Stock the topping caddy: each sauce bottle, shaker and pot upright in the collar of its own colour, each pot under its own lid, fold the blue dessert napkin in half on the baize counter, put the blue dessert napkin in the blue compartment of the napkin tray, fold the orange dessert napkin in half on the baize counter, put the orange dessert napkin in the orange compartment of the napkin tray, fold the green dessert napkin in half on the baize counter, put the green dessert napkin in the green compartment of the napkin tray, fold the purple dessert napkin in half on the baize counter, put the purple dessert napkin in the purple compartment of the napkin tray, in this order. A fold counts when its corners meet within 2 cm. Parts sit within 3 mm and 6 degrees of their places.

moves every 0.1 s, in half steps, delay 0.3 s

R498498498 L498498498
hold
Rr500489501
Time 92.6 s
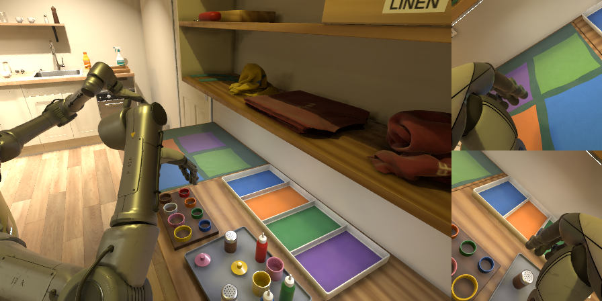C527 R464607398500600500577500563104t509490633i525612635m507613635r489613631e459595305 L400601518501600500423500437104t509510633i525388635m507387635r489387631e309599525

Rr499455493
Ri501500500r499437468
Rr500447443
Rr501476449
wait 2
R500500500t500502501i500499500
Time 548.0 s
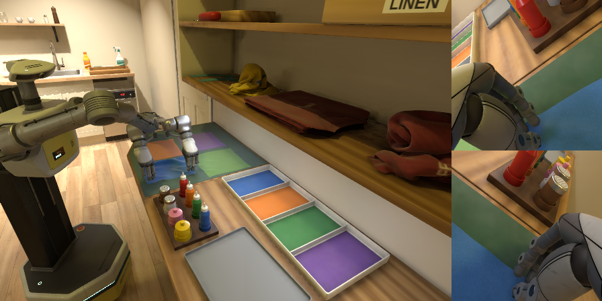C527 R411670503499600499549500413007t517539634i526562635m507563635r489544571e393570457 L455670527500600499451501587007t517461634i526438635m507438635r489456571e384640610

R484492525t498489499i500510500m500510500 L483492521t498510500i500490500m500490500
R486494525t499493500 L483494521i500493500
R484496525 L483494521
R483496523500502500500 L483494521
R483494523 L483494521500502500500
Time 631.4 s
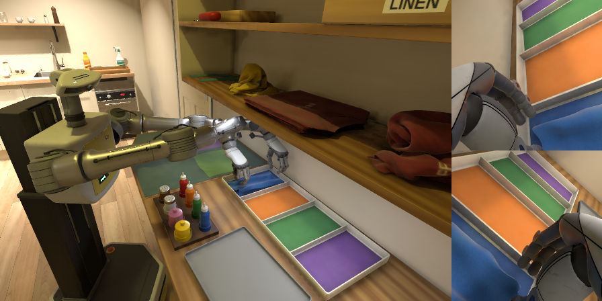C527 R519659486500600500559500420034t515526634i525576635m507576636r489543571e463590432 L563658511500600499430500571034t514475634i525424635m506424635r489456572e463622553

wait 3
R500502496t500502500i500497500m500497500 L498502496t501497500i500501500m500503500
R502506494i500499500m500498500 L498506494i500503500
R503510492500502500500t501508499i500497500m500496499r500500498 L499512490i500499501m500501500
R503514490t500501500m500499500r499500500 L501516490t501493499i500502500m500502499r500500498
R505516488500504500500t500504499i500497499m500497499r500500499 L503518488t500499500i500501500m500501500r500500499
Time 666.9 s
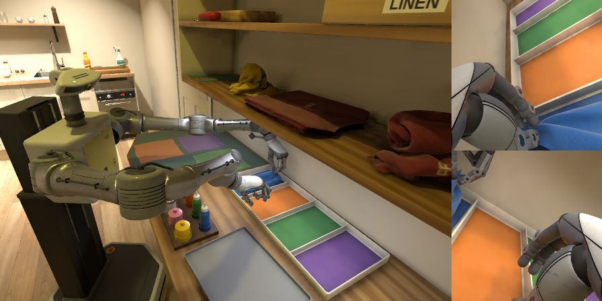C527 R534656446530595509591469527038t514523634i525578635m507578636r489543572e455586363 L562659508500600499434501575000t518457633i525440634m507441634r488454560e464622551

L493512508t501489496
L493512510t501489496
L493512510t501489496
L491512511t501489496
L491510511t501489496
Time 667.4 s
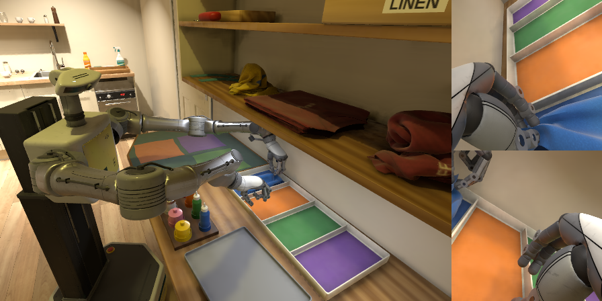C527 R534656446530595509591469527038t514523634i525578635m507578636r489543572e455586363 L562663509500600499434500575000t518457633i525440634m507441634r488454560e463624553

L491510511t501489496
L491510511t501489496
L491512513t501489496
L491512513t501489496
L493510510t501489496
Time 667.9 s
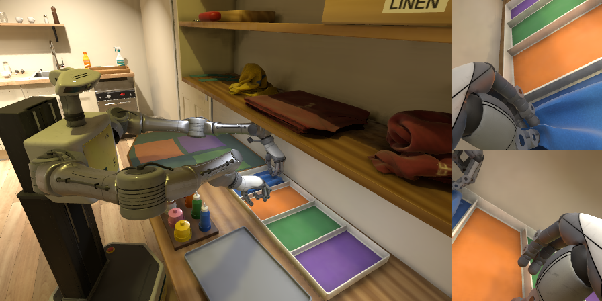C527 R534656446530595509591469527038t514523634i525578635m507578636r489543572e455586363 L560666511500600499434501575000t518457632i525440634m507441634r488454560e461627556

L493506508t501489496
L492506506t501489496
L492504505t501489496
L494502502t501489496
L496500502t501489496
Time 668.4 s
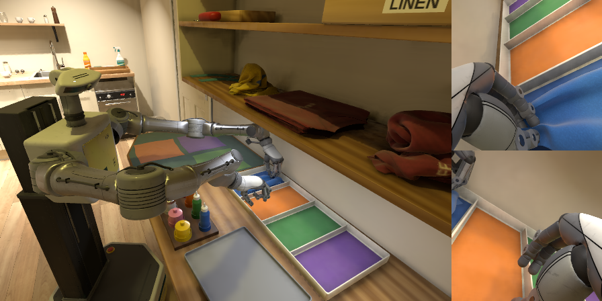C527 R534656446530595509591469527038t514523634i525578635m507578636r489543572e455586363 L559669514500600499434501575000t518457633i525440634m507441634r488454560e460629558

Lt501489496
Lt501489496
Lt501489496
Lt501489496
L496498500t501489496
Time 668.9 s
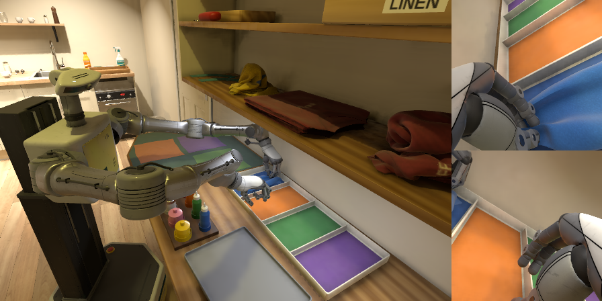C527 R534656446530595509591469527038t514523634i525578635m507578636r489543572e455586363 L558670515500600499434501575000t518457633i525440634m507441634r488454560e459630559

L492500503t501489496
L488500505t501489496
L486500505t501489496
L486500505t501489496
L486500503t501489496
L488500503t501489496
L488500505t501489496
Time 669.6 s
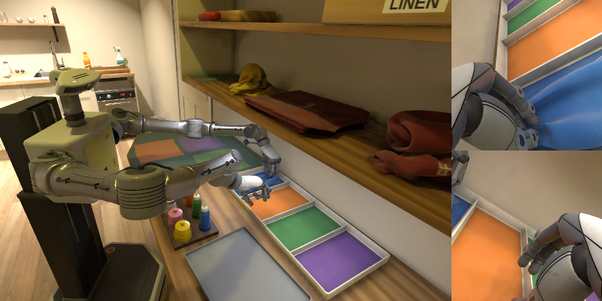C527 R534656446530595509591469527038t514523634i525578635m507578636r489543572e455586363 L556671516500600499434501575000t518457633i525440634m507441634r488454560e458631562

L490500503t501489496
L492500503t501489496
Lt501489496
Lt501489496
Lt501489496
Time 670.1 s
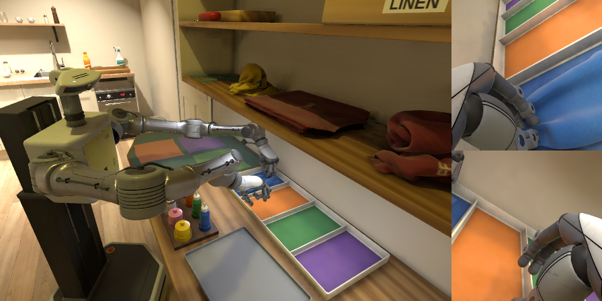C527 R534656446530595509591469527038t514523634i525578635m507578636r489543572e455586363 L554671517500600499434501575000t518457633i525440634m507441634r488454560e457632564

L498498498t501489496
Lt501489496
Lt501489496
Lt501489496
L498500498t501489496
Lt501489496
L496498498t501489496
Lt501489496
Lt501489496
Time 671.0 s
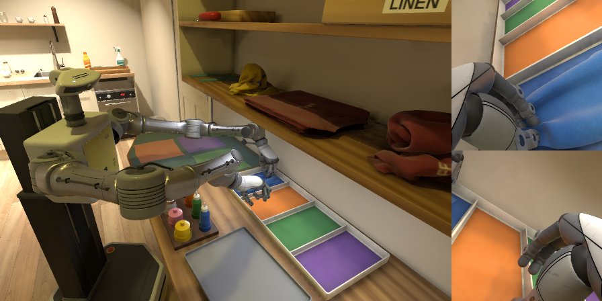C527 R534656446530595509591469527038t514523634i525578635m507578636r489543572e455586363 L554671516500600499434501575000t517457633i525440634m507441634r488454560e457632564

Lt501489496
Lt501489496
Lt501489496
Lt500492497i499503499m500503499r501500501
Lt499502500i500496501m500496501r501502505
Lt498511501i500490501m500489501r500501506
Lt498514502i501489501m500488501r500503508
L498498500r500501506
hold
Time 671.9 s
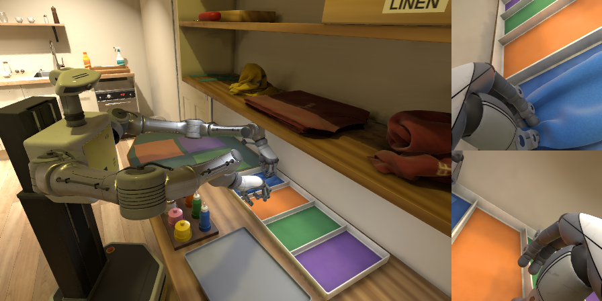C527 R534656446530595509591469527038t514523634i525578635m507578636r489543572e455586363 L554671516500600499434501575007t517459633i525436635m507436634r489455565e456632564

Lt500501500r500500502
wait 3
L498496498
L498494498
L498488500
L496482500
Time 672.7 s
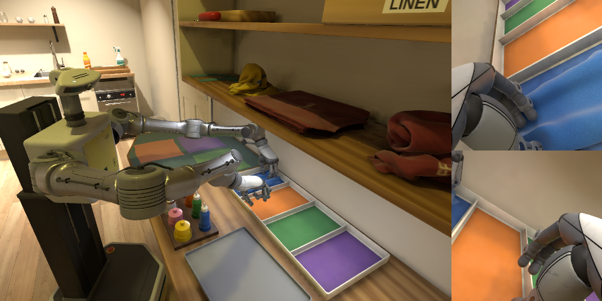C527 R534656446530595509591469527038t514523634i525578635m507578636r489543572e455586363 L554671517500600499434501575026t515470634i526428635m507428635r489457571e457632564

L498476500
L502472498
L506468494
L509466487
L513468483
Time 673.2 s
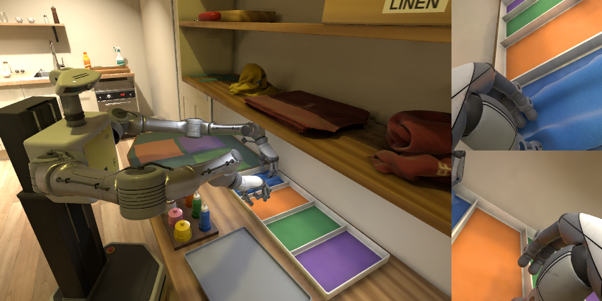C527 R534656446530595509591469527038t514523634i525578635m507578636r489543572e455586363 L554668517500600499434501575026t515470634i526428635m507428635r489457571e457630564

L515474481
L511484487
L504492494
hold
hold
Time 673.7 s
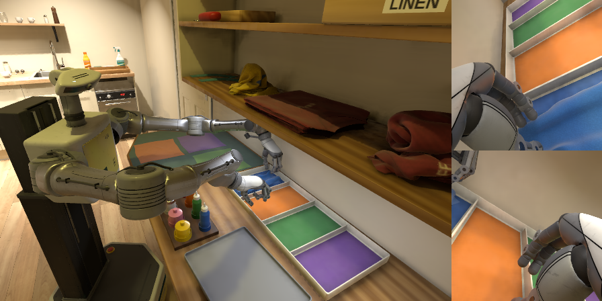C527 R534656446530595509591469527038t514523634i525578635m507578636r489543572e455586363 L558661513500600499434500575026t515470634i526428635m507428635r489457571e461625558

hold
hold
L500500496t500503500i500498500m500498500
L502504494500498500500t499505500i500495500m500496500
L505508492m500496500
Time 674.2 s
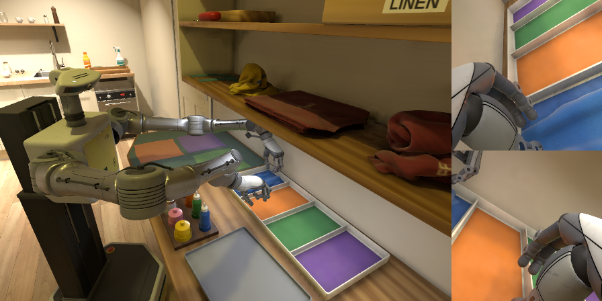C527 R534656446530595509591469527038t514523634i525578635m507578636r489543572e455586363 L558660513500600499434501575026t515470634i526428635m507428635r489457571e461625558

L507510490
L507512488500498500500
L507514488
L509514489500498500500
L507514490
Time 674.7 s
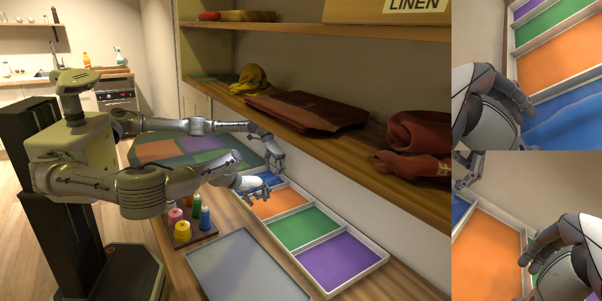C527 R534656446530595509591469527038t514523634i525578635m507578636r489543572e455586363 L560663510499600499433500574035t514475634i526423635m507423635r489457571e462625555

L505516490
L502520494
L502518496
L500514498
L500508498
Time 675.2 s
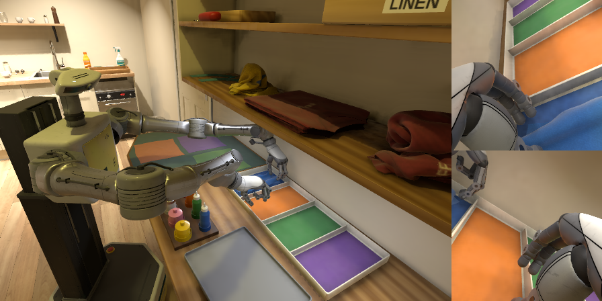C527 R534656446530595509591469527038t514523634i525578635m507578636r489543572e455586363 L563668508499600499432500574035t514475634i526423635m507423635r489457571e463626550

L498506498
L498502498
hold
hold
hold
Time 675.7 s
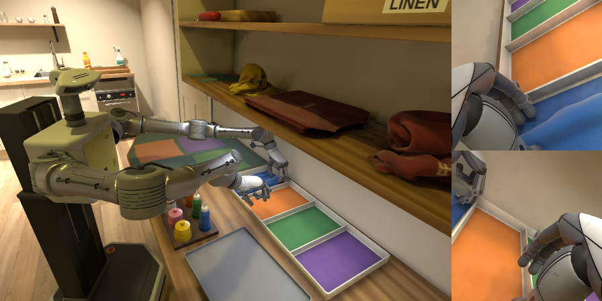C527 R534656446530595509591469527038t514523634i525578635m507578636r489543572e455586363 L564671508499600499432500574035t514475634i526423635m507423635r489457571e464627548

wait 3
L494496502
hold
L496498500
hold
hold
L496500500
